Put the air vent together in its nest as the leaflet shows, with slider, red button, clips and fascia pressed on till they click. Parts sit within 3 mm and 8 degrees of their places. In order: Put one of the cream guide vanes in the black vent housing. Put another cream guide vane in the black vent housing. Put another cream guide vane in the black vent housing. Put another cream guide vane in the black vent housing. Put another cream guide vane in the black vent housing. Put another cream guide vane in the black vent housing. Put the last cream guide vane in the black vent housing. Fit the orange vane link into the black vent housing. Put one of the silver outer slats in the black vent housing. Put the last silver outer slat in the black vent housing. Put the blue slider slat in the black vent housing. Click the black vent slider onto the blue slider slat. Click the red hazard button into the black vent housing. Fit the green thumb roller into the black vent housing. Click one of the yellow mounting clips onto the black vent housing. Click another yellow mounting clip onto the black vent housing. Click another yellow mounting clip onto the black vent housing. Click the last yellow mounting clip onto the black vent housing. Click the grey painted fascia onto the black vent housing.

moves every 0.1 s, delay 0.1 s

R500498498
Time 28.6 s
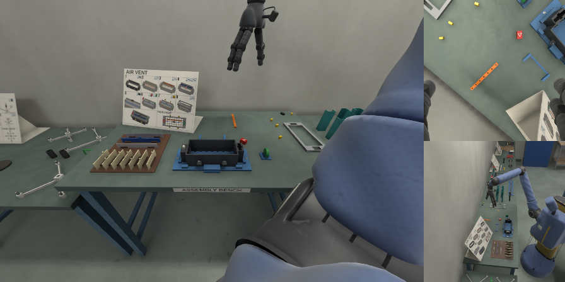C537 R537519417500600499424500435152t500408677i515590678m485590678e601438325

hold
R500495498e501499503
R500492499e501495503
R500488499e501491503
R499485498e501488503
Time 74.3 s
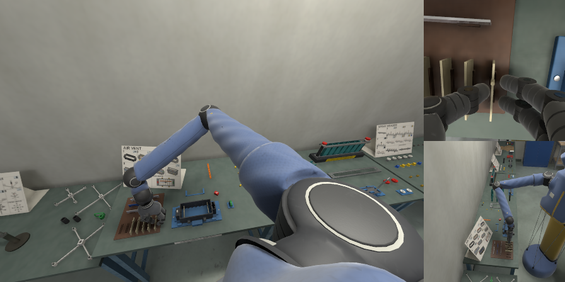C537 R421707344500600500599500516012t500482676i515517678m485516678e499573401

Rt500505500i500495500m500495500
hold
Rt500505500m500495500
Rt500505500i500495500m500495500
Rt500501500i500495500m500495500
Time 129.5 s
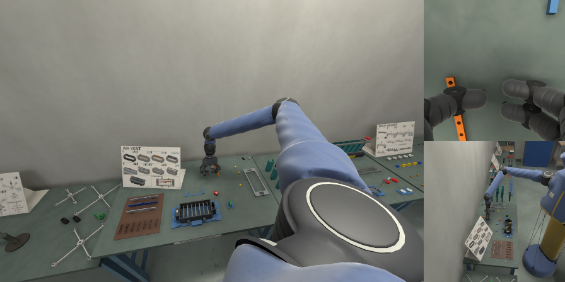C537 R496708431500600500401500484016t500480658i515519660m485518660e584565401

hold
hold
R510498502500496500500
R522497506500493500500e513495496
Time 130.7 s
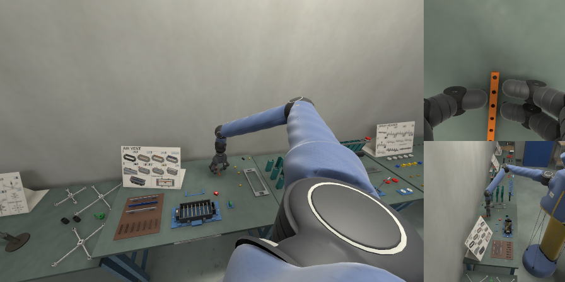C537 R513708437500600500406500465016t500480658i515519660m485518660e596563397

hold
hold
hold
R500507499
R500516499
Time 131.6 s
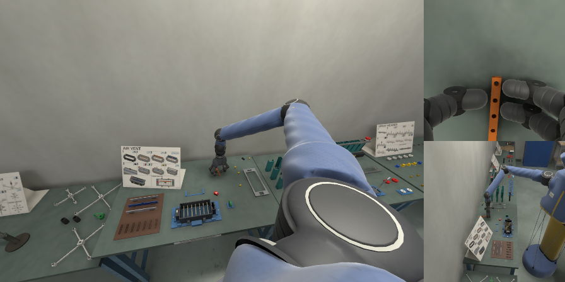C537 R513715437500600500406500465016t500480658i515519660m485518660e593565398

hold
hold
hold
R500498499
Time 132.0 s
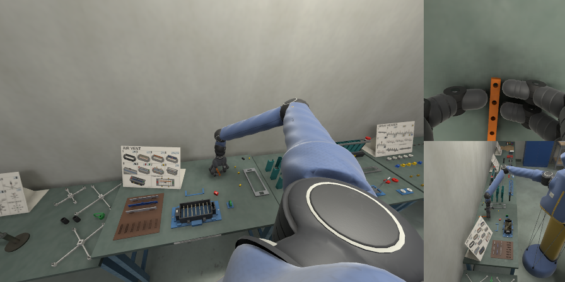C537 R513715437500600500406500465016t500480658i515519660m485518660e593565398

hold
R500497499
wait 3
R500499499
R500501499
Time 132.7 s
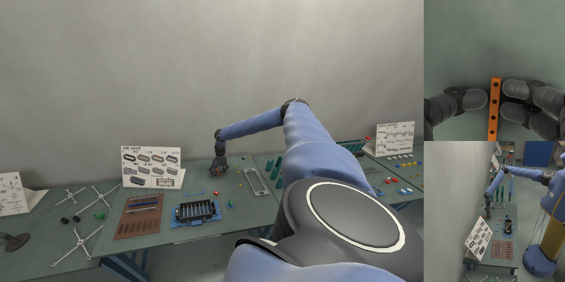C537 R513715438500600500406500465016t500480658i515519660m485518660e593565398

R500503499
R500503498
R500502498
R500498499
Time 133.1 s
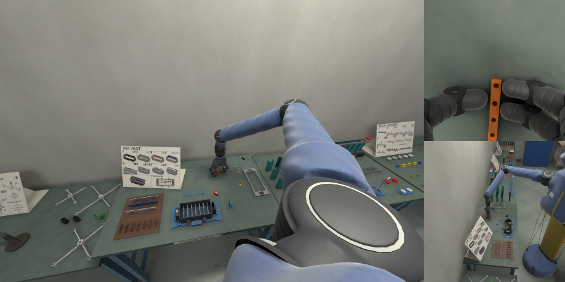C537 R513717438500600500406500465016t500480658i515518660m485518660e593565398

Rm500500501
hold
hold
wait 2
R501496498
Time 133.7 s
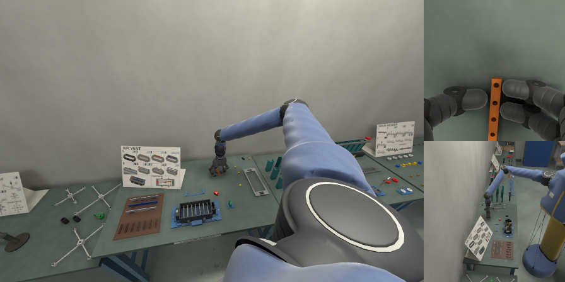C537 R513716438500600500406500465016t500480658i515518660m485518660e593565398

R501494498
hold
hold
hold
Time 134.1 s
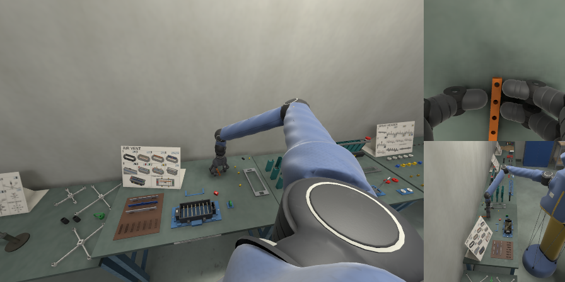C537 R514715438500600500406500465016t500480658i515518660m485518660e593565398

Rt500505500i500495500m500495499
hold
Ri500495500m500495500
Rt500503500i500495500m500495500
Rt500503500i500495500m500495500
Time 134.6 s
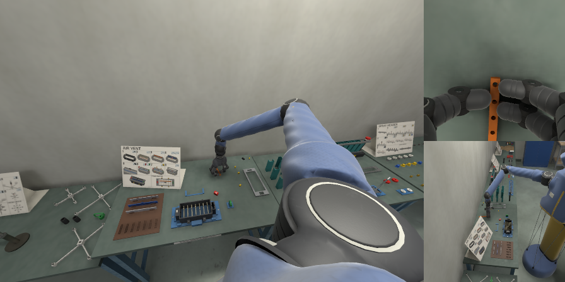C537 R514715438500600500406500465005t500485658i515513660m485513660e593565398

Rt500500501i500499500m500498500
Rt500505496i500495497m500495497
Rt500512491i500490493m500490493
Rt500518487i500486491m500486491
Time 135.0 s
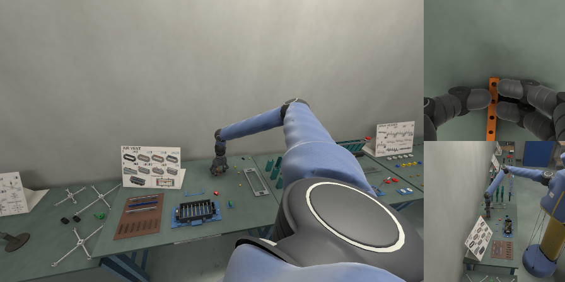C537 R514715438500600500406500465005t500485659i515512660m485512660e593565398

hold
Rt500519487i500484491m500484491
hold
hold
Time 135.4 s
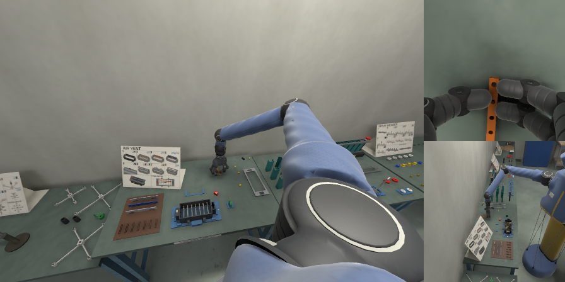C537 R514715438500600500406500465005t500485659i515512660m485512660e593565398

hold
R500497498
R499493498
R498483495500499500500
R497473488500495500500
